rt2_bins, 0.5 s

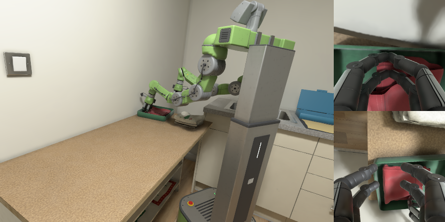R 598 69 131, 4 12 -99, -67 74 6, 40, tips 18 -28 147, 18 28 147, -18 28 147, -18 -28 146. L 691 298 36, 42 5 -91, 65 -71 26, 0, tips 18 2 145, 18 -8 145, -18 -5 146, -18 5 146. Base. Camera -657 892 466, 83 -49 -28, -48 -87 10

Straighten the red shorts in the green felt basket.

0 128 128 128 128 128 128 174 128 128 128 128 128 128 128 128 128 128 128 128 120 123 153 130 137 126 255 128 137 132 128 119 135 128 118 135 128 138 135 128 128 128
